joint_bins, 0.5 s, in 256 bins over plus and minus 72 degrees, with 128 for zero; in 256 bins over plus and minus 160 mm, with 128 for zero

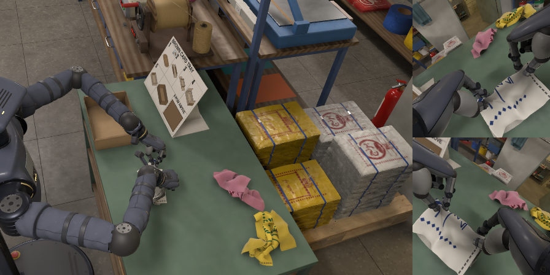R joints 94 37 -106 102 60 -47 72, 582 -68 916, -5 22 -97, 98 20 -1, 0, tips 17 35 125, 21 51 126, 8 50 125, -10 42 56, -22 41 51. L joints 84 36 -93 101 57 -54 67, 584 55 917, -5 -22 -97, -98 21 0, 1, tips 15 -36 124, 26 -50 126, 6 -54 126, -10 -43 56, -22 -42 51. Torso joints 667. Base. Camera 226 -1037 2270, 33 62 -72, 93 -36 11

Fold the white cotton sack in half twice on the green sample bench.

128 127 125 127 126 130 130 0 128 128 128 128 128 128 128 128 128 128 128 128 128 128 128 128 128 126 127 127 130 129 0 128 128 128 128 128 128 128 128 128 128 128 128 128 128 128 129 128 128 128
